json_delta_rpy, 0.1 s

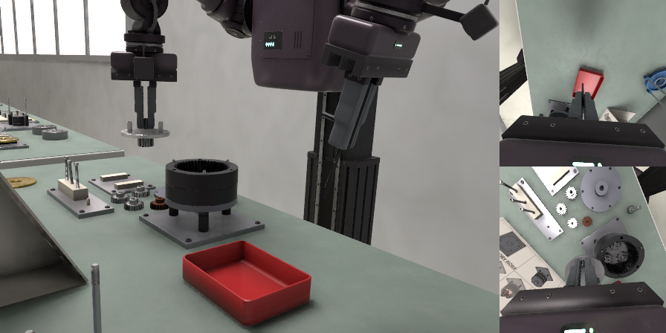R 475 -2 189, 0 0 -100, -86 51 0, 7. L 460 428 222, 4 -26 -97, 99 14 0, 5. Base. Camera 855 725 293, -64 -74 -22, -76 65 4

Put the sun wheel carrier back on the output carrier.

{"right": {"position": {"x": -10.6, "y": 5.8, "z": -0.2}, "grip": 0.00}, "left": {"grip": 0.00}}
